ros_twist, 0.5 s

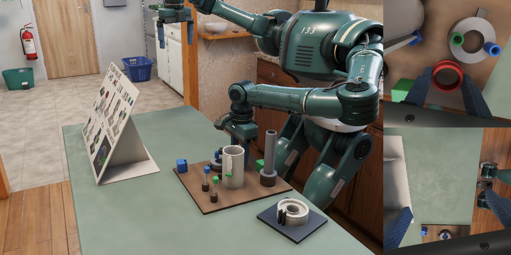R 473 -219 333, 0 1 -100, -97 -24 0, 110. L 421 165 42, 0 -1 -100, 4 -100 1, 44. Base. Camera 887 956 546, -34 -85 -40, -93 38 -3

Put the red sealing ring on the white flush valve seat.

right_twist: {linear: {x: 0.000, y: 0.000, z: 0.000}, angular: {x: 0.00, y: 0.00, z: 0.00}}
right_gripper: {position: 0.110}
left_twist: {linear: {x: 0.001, y: 0.000, z: 0.033}, angular: {x: 0.00, y: 0.00, z: 0.00}}
left_gripper: {position: 0.034}
cmd_vel: {linear: {x: 0.000, y: 0.000}, angular: {z: 0.000}}
